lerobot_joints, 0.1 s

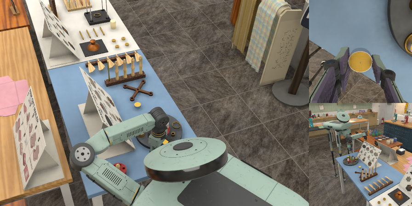R joints -18 109 74 128 65 90 59, 446 -273 75, 0 0 -100, 14 -99 0, 36. Torso joints 616. Base. Camera -175 586 1430, 43 -57 -70, -78 -62 2
{"j1.pos": -18.0, "j2.pos": 109.3, "j3.pos": 73.7, "j4.pos": 127.8, "j5.pos": 64.8, "j6.pos": 90.3, "j7.pos": 59.4, "grip.pos": 30, "t1.pos": 616.1, "forward.pos": 0.0, "left.pos": 0.0, "turn_left.pos": 0.0}

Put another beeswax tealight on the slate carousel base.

{"j1.pos": -11.4, "j2.pos": 109.3, "j3.pos": 74.2, "j4.pos": 123.5, "j5.pos": 65.2, "j6.pos": 91.7, "j7.pos": 50.5, "grip.pos": 25, "t1.pos": 617.6, "forward.pos": 0.0, "left.pos": 0.0, "turn_left.pos": 0.0}
